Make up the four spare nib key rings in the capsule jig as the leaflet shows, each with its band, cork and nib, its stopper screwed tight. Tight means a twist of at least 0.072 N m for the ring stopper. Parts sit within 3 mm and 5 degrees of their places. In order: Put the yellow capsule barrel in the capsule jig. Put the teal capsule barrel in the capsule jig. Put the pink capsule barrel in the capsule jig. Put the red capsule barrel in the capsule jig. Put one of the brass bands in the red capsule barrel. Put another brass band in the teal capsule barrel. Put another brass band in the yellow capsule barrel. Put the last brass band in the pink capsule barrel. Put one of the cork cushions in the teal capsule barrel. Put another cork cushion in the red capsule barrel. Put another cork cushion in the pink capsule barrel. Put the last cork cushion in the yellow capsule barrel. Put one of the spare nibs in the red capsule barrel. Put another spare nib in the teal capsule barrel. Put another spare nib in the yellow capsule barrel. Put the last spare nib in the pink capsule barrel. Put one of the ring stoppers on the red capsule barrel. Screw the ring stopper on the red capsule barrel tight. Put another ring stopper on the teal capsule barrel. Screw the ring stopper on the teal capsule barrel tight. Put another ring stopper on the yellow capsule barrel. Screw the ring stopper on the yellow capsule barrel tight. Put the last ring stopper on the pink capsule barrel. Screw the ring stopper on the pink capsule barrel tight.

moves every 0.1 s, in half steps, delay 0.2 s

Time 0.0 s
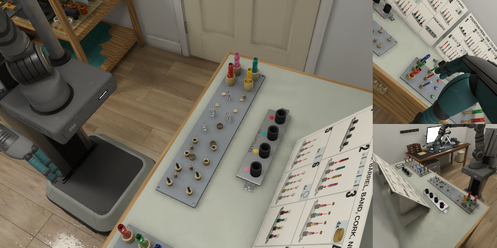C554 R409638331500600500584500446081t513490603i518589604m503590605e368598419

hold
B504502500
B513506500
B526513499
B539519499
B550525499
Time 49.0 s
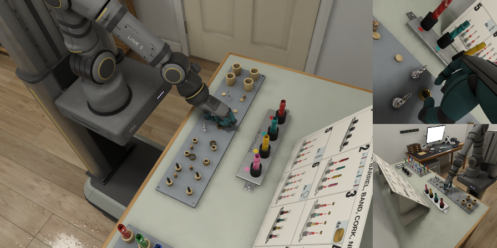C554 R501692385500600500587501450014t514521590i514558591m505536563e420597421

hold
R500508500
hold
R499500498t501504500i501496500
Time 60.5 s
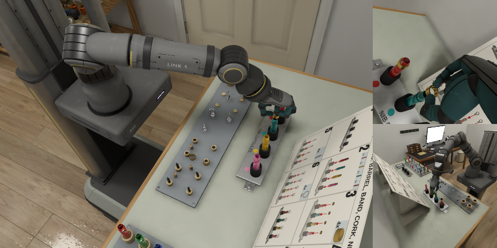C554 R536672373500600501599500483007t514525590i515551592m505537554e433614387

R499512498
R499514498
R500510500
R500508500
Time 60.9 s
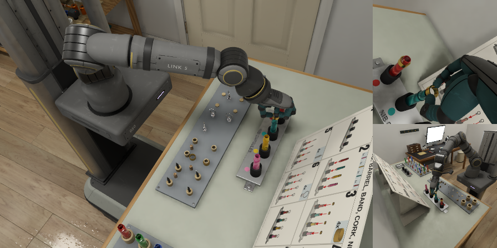C554 R536674373500600500599500483007t514525590i515551592m505537554e433614387

R501508502
R500510500
R500510500
R499512498
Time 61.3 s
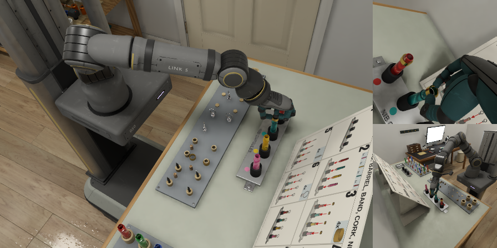C554 R536675373500600500599500483007t514525590i515551592m505537554e433614387

R500512500
R500514500
R499514503
R498512501
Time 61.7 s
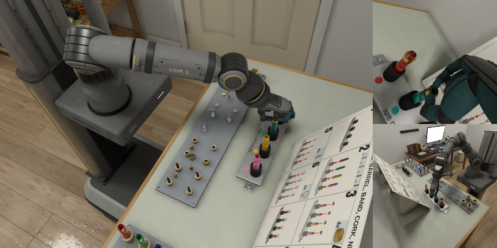C554 R536678373500600500599500483007t514525590i515551592m505537554e434614386

hold
R499498498
hold
hold
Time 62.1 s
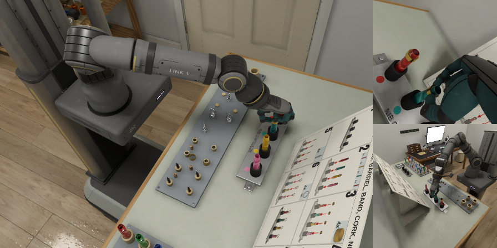C554 R536679373500600500599500483007t514525590i515551591m505537554e434614386

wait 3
R502498499t500502499i500498499
R501496497t500500499i500499500
Rt500499500i500501500
R500494500t500498500i500502500
R500482500t500497501i500503500
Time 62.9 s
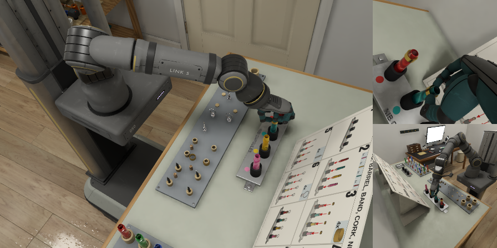C554 R536678373500600500599500483007t514525590i515551592m505537554e434615386

R497468499t499497500i499503500
R483464493500498500500t499497500i499505500m500500501
R463470485500496500500t500499500m500499504
R431482474500492500500m500499506
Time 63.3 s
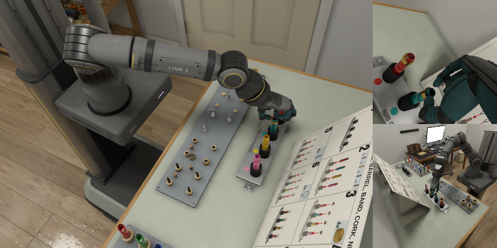C554 R536675373500600500599500483012t514521591i514555592m505537554e433614387

R403492463500488500500m500499506
R381500459500486500500m500500505
R373508456501486502500e388504487
R372520454501486502500e389518484
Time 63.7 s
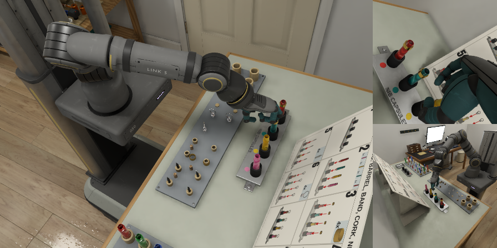C554 R524672368500600500599500488014t514521591i514558592m505536560e424611387

R377534452501486502500e394530481
R389550457501488502500e407534484
R405560467501490502500
R434560479
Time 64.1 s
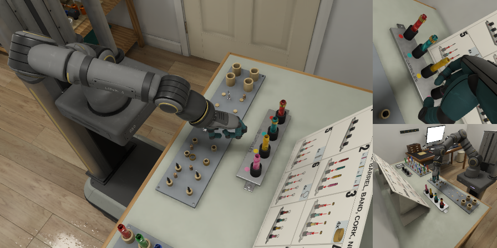C554 R502676361500600500600500496014t514521591i514558592m505536562e405613385

R462552487501496502500
R484534495
hold
R500504500
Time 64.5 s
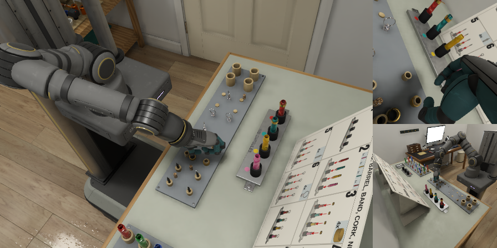C554 R491686357500600500600500500014t514521591i514558592m505536562e394618383

R502500499500500500500
R502500499
R502502499
R502512499
R503524496
R503536496
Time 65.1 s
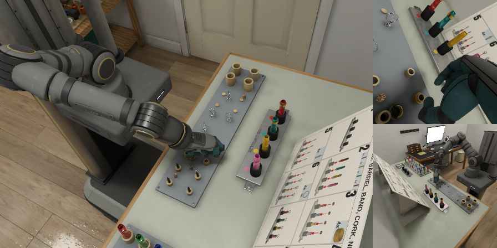C554 R491687357500600500600500500014t514521591i514558592m505536562e394619382

R503540496
R502538499
R500532500
R500520500
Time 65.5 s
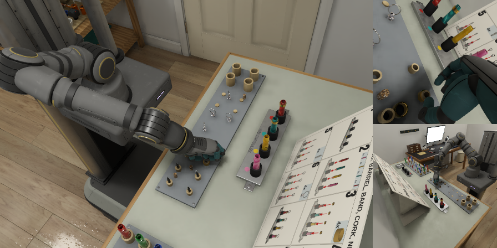C554 R491692357500600500600500500014t514521591i514558592m505536562e395620380

hold
hold
Rt500503500i500497500
Rt501505500i501495500
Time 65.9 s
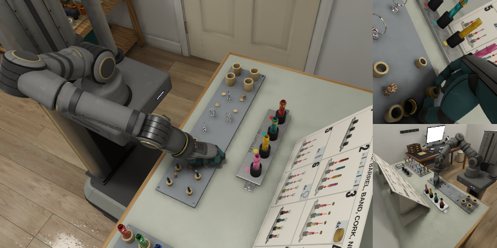C554 R491696357500600500600500500014t514521591i514558592m505536562e396621379

hold
Rt500501500i500495500
Rt500498499i501495500
Ri501495500
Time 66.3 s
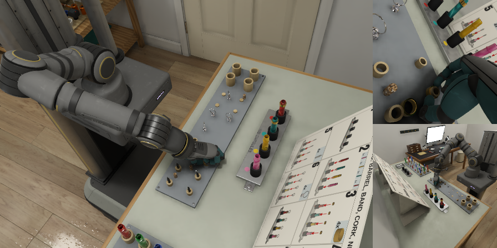C554 R491696357500600500600500500009t514524591i515554592m505536562e396621379

Ri501495500
Rt500502499i500499499
Rt501504499i500499498m500500498
R499496498m500500497
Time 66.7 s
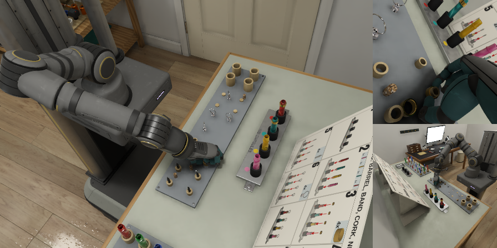C554 R491696357500600500600500500009t514522590i516550592m505536562e396621379

R501492497t500504500i500497499
R502488499m500500497
R500486500m500500497
R500486500
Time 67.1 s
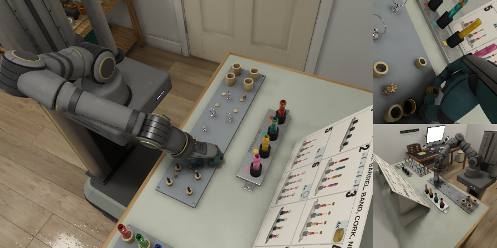C554 R491696357500600500600500500007t515524590i515551591m505537560e396621379

R501484497
R500478496
R503466496
R519448502500502500500
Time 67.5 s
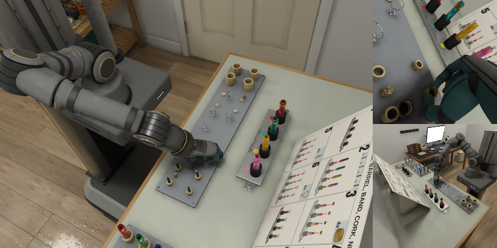C554 R491694357500600500600500500007t514524591i515550592m505537557e396620380

R541432506500506500500
R575422507500510500500
R600422508500514500500
R621434509500516500500
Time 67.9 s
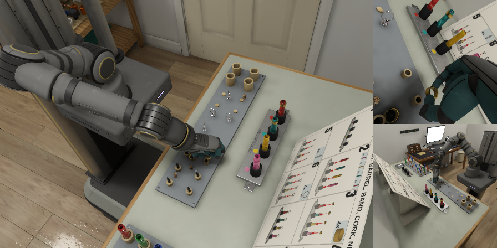C554 R493686357500600500600500499007t514524591i515550592m505536557e397618382

R629450512500516500500e610492501
R623468510499516498500
R607484509499514498500
R578500508499510498500
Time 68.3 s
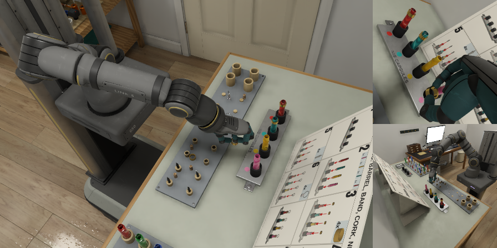C554 R509675358499600501600501491007t514524591i515550592m505536557e413614383

R548512507499506498500
R522512504
R507508501
hold
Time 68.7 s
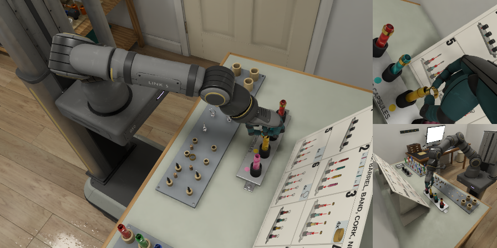C554 R528672360499600501599501484007t514524591i515550592m505536557e427616383

hold
hold
hold
R500502500
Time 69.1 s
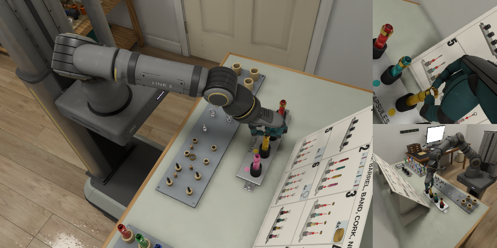C554 R529674360500600500599500483007t514524591i515550592m505536557e428616383

R502504499
R502506499
R502506499
R500506500
R500506500
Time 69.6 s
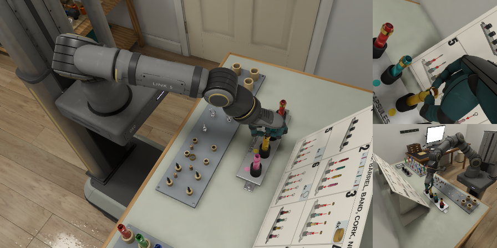C554 R529674360500600500599500483007t514524591i515550592m505536557e428616383

R501508497
R501510497
R501512497
R502514499
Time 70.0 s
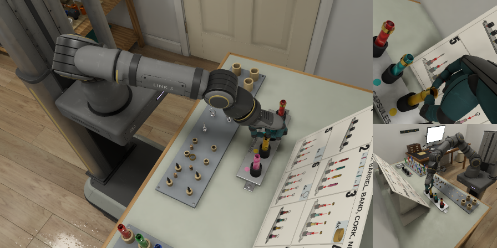C554 R529676360500600500599500483007t514524591i515550592m505536557e428616382

R502514499
R500498500
hold
R502492499
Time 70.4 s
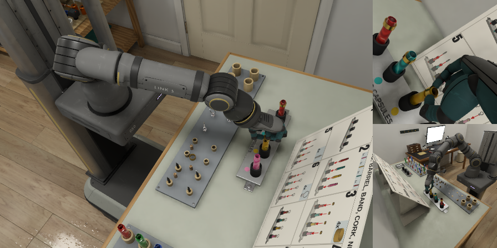C554 R529678360500600500599500483007t515524591i515550592m505536557e428617382

R501498497
hold
hold
R501502497
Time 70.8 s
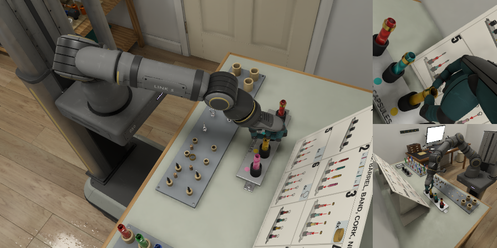C554 R529677360500600500599500483007t515524591i515550592m505536557e428617382

R499506498
R500510500
R500512500
R500512500
R500510500
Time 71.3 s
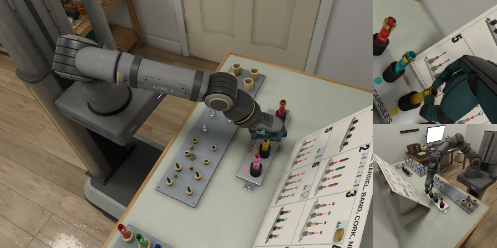C554 R529678360500600500599500483007t515524591i515550592m505536557e428617382

hold
hold
R499504498
hold
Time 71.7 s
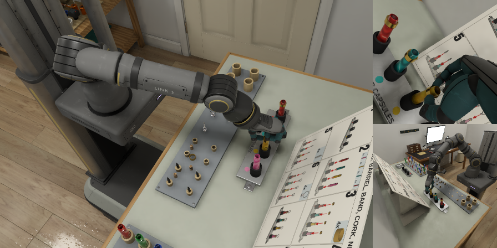C554 R529679360500600500599500483007t515524591i515550591m505536557e428617382

hold
R500502500t500502499i500498499m500500499
Rt500501500i500499500
R500500500t500499500i500501500m500500501
R500496500t500498500i500501500m500500501
R500486500t500497500i500502500
R498474501t500497500i500502500
R489466501500496500500t499496500i499506500m500500501
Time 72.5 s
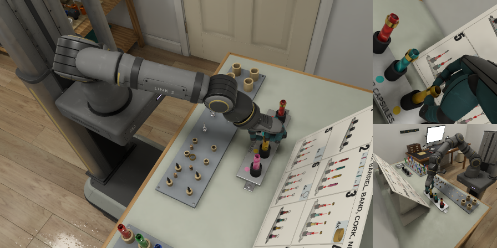C554 R529679360500600500599500483009t515523591i515551592m505536557e428617382

R478466500500490500500t499498500i499506500m500500503
R452474502500478500500t499500500m500500504
R428486503500470500500t500501500m500500504
R405500503500462500500
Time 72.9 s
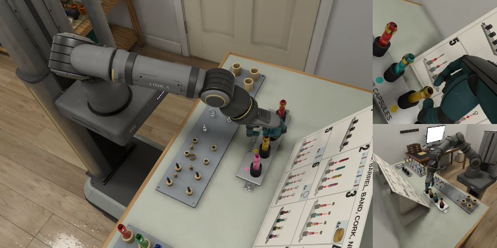C554 R527673360500600500599500487015t514519591i514557592m505536559e426615383

R394508504501460502500e405524476
R387514503501458502500
R385518502501456502500
R384528500503456501500
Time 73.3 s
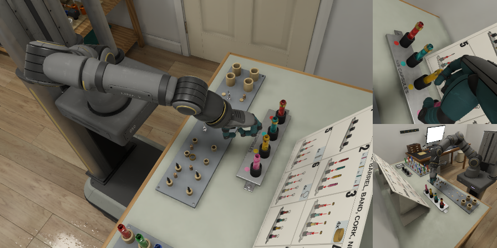C554 R511673361500600500600500508015t514520591i514558592m505536562e413616380

R388540500503458501500
R402552500503464501500
R421558499501472502500
R448554499501482502500
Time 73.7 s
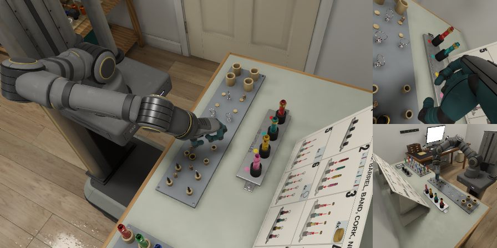C554 R494677361500600500595500530015t514520591i514558592m505536562e396624378

R470546499
R488528499
hold
hold
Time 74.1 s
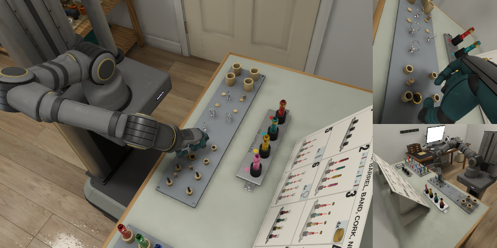C554 R482687361500600500590500543015t514520591i514558592m505536562e388630377

hold
R501518502
R503536501
R503548501
R502544499
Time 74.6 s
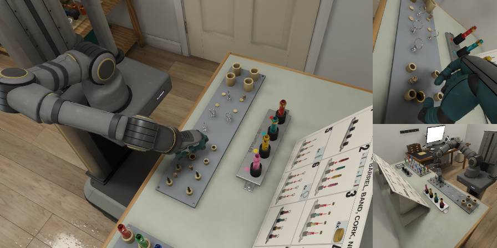C554 R482689361500600500591500543015t514520591i514558592m505536562e388630377

R502528499
hold
hold
Rt500503499i500497500
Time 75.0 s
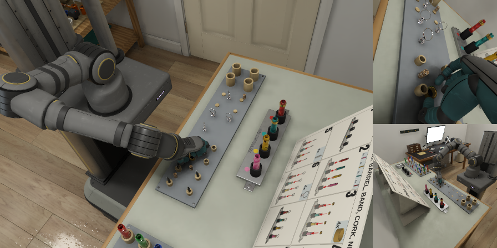C554 R482696361500600501591500543015t514520591i514558592m505536562e388633375

Rt501506499i501495500
R500500500
R498490501i500495500
R501476502i500495500
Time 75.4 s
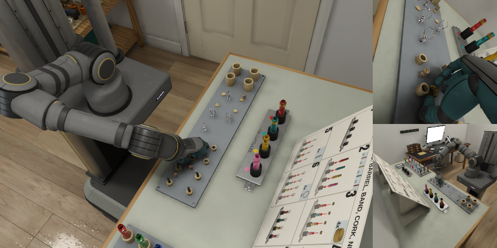C554 R482697361500600500591500543010t514523590i515555591m505536562e388633375

R506454499500504500500t499497500i500499500
R515434495500508500500t500499499i501498498m500500499
R541422484500522500500t500501499m500500497e527466509
R568418475500532500500t500504499i500497499e548458507
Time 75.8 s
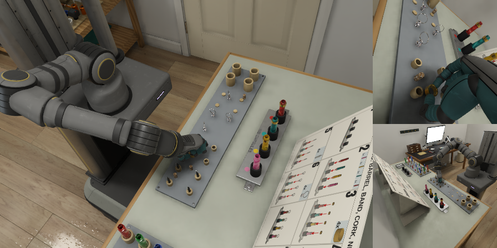C554 R483692361500600500591500542008t514524590i515552592m505536562e388631376

R591426468500542500500m500500497e570454505
R601436465500546500500m500500497e582454508
R606452461500548500500t501504499i501496499e591460508
R609464459499550498500m500500497e598468509
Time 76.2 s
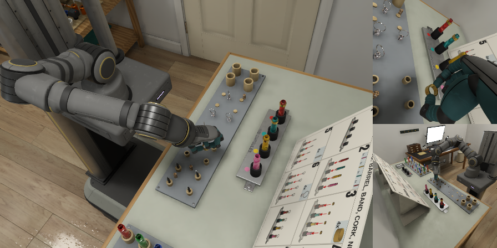C554 R494678357499600501597501524007t514525590i515551591m505536558e395625377

R611476458499548498500e602478507
R606486461497544499500e600492508
R580500469497532499500e578500504
R552512479497520499500m500501499
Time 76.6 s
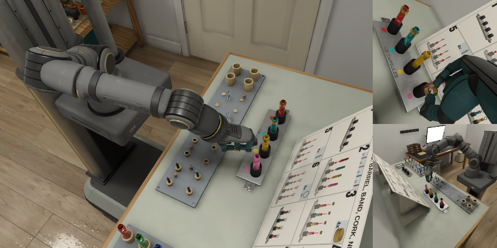C554 R513672350499600501600501495006t515525590i515551592m505536555e412619378

hold
R509508496
R502502499
hold
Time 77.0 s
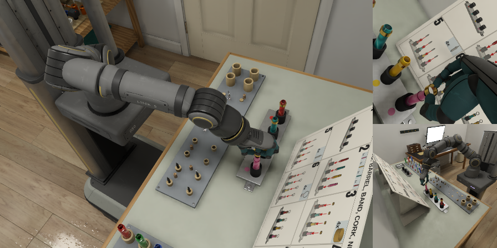C554 R521673347500600501599501483006t515525590i515551592m505537554e423619378

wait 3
R499502498
R498506496
R498510496
R496510497
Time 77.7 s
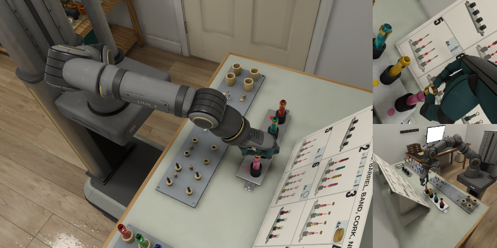C554 R521673347500600500599500483006t515525590i515551592m505537554e423619378

R497508499
R499506498
R500506500
R500508500
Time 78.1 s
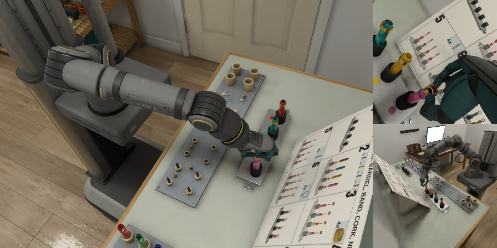C554 R521675346500600500599500483006t515525590i515551592m505537554e423620378

R498512501
R499512498
R500514500
R500514500
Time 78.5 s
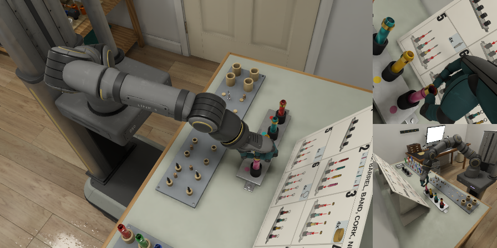C554 R521677346500600500599500483006t515525590i515551592m505537554e423620378

R501512502
hold
R500498500
hold
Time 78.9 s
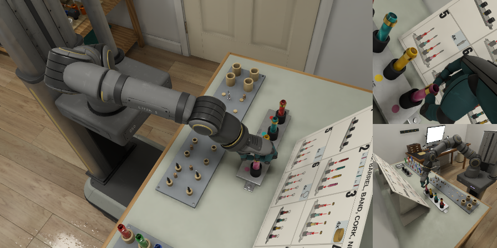C554 R521679346500600500599500483006t515526590i515551592m505537554e423620377

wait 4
R499498498t500502499i500497499
Rt500501500i500499500
R499496498t500499500i500501500
R500494500t500498500i500501500
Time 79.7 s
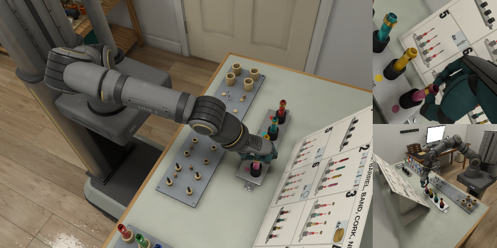C554 R521678346500600500599500483006t515525590i515551592m505537554e423620377

R500482500t500497500i500502499
R498468501t500500499i500500499
R487462506500504500500t500499500i500501500
R471468514500508500500t500501500i500502500m500499504
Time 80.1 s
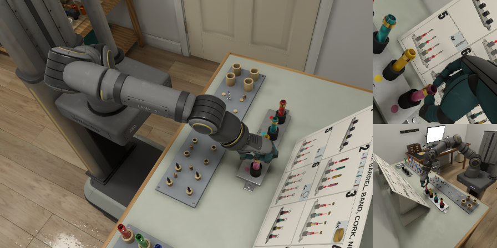C554 R521677346500600500599500483010t515523590i515553592m505537554e423620378

R445480528500516500500m500500505
R419492543500522500500i499502500m500500505
R399502553500526500500m500500504
R388510558500528500500m500500503e420436600
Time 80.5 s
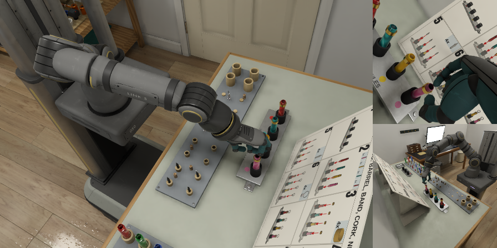C554 R515672349500600500597500477010t515524590i515555591m505537558e419615382

R386524559501528502500
R389538560503528501500m500500502
R398552556504524503500
R412558548503520501500
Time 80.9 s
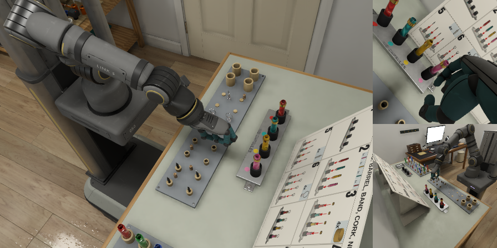C554 R496674359501600499592499461010t515524590i514556592m505537561e405603398

R439554535501514502500
R466546521
R487530509
hold
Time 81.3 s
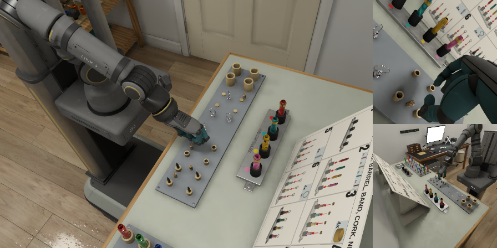C554 R482683368501600500587499451010t515524590i514556592m505537563e397600412

hold
hold
R502514499
R502528499
R502540499
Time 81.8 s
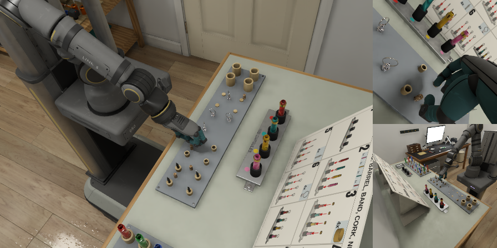C554 R481686368500600500587500450010t515524590i514556592m505537563e398600413

R501538497
R501528497
hold
hold
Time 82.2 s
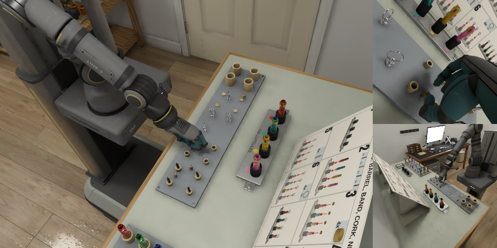C554 R481692368500600500587500451010t515524590i514556592m505537563e402599412

Rt500502500i501497500
Rt500505500i501495500
hold
Ri500495500
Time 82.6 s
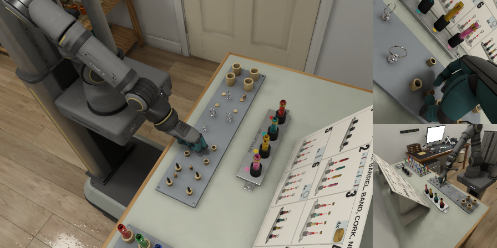C554 R481694368500600500587500450009t515524590i514555592m505537563e403599411

Ri500495500
Ri501495500
Rt500501500i501495500
Rt500498500i500499500
